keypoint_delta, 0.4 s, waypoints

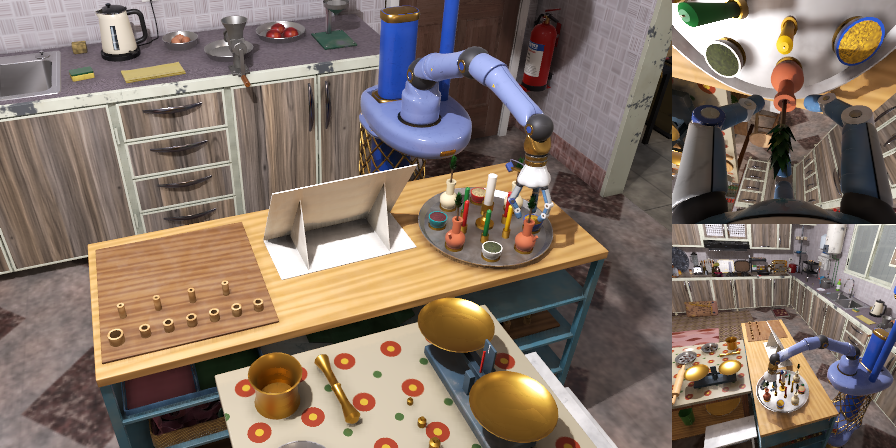R 558 1043 1478, 4 98 -19, 100 -3 8, 52, tips 0 -34 147, 29 17 146, -29 17 147. Base. Camera 1176, 0 59 81, 100 0 0

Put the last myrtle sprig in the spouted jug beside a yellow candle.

R497431507495500499504500500t500501500i500500500m500500500
